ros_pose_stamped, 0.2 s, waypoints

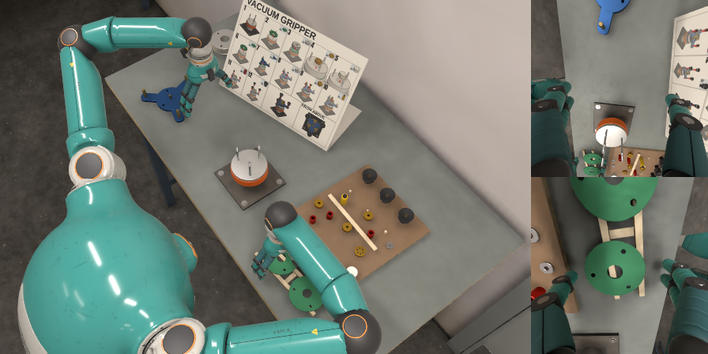R 381 -82 31, 0 0 -100, -99 -12 0, 118, tips 0 -69 145, 12 67 147, -12 67 147. L 419 375 172, 0 0 -100, 98 17 0, 126, tips 0 75 145, 12 -74 147, -12 -74 147. Base. Camera 104 -501 1284, 25 44 -86, 87 -50 0
right_pose: {position: {x: 0.3813, y: -0.0816, z: 0.0312}, orientation: {x: -0.749, y: 0.662, z: -0.001, w: 0.002}}
right_gripper: {position: 0.1182}
right_thumb: {thumb_x: 0.0000, thumb_y: -0.0685, thumb_z: 0.1453}
right_index: {index_x: 0.0115, index_y: 0.0667, index_z: 0.1468}
right_middle: {middle_x: -0.0115, middle_y: 0.0670, middle_z: 0.1467}
left_pose: {position: {x: 0.4191, y: 0.3748, z: 0.1720}, orientation: {x: 0.643, y: 0.766, z: -0.001, w: 0.001}}
left_gripper: {position: 0.1261}
left_thumb: {thumb_x: 0.0000, thumb_y: 0.0751, thumb_z: 0.1455}
left_index: {index_x: 0.0115, index_y: -0.0741, index_z: 0.1465}
left_middle: {middle_x: -0.0115, middle_y: -0.0741, middle_z: 0.1465}
base: {forward: 0.0000, left: 0.0000, turn_left: 0.000}

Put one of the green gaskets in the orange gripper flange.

right_pose: {position: {x: 0.3816, y: -0.0835, z: 0.0187}, orientation: {x: -0.746, y: 0.666, z: -0.001, w: 0.003}}
right_gripper: {position: 0.1183}
right_thumb: {thumb_x: 0.0000, thumb_y: -0.0683, thumb_z: 0.1456}
right_index: {index_x: 0.0115, index_y: 0.0670, index_z: 0.1467}
right_middle: {middle_x: -0.0115, middle_y: 0.0673, middle_z: 0.1466}
left_pose: {position: {x: 0.4195, y: 0.3748, z: 0.1720}, orientation: {x: 0.645, y: 0.764, z: 0.000, w: 0.001}}
